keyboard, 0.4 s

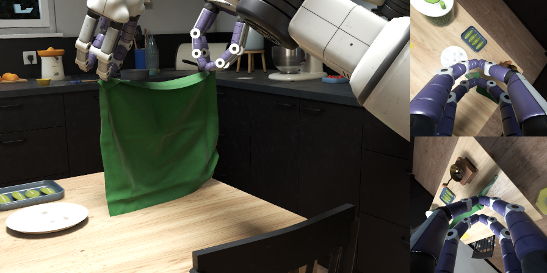R 9 106 1461, -38 92 -1, 90 37 -24, 0, tips 29 -11 236, 29 13 235, -29 10 235, -29 -9 236. L -271 96 1301, -38 87 30, 27 -20 94, 0, tips 29 8 236, 29 -11 237, -29 -12 235, -29 8 234. Camera 1232, 0 21 98, 100 2 0

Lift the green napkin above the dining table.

R> r1 thumb 0 -10 5 index 0 14 8 middle 0 14 8 ring 0 -14 9 L> a8 f1 w12 e2
